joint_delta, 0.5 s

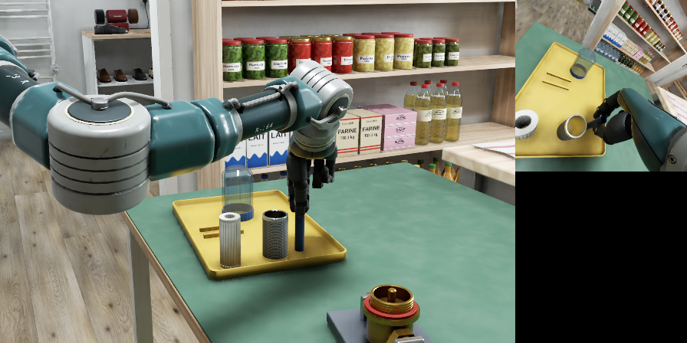R joints 24 76 -21 94 104 -67 -46, 488 -378 79, 0 0 -100, 64 77 0, 8, tips 15 35 124, 24 57 126, 7 58 125, -10 40 64, -21 39 57. Torso joints 628. Base. Camera -122 -1050 411, 59 75 -29, 79 -62 0

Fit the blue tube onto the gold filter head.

R482543521508529509519492t501508498i499494498m499496499r500500495l500501496 B500500500
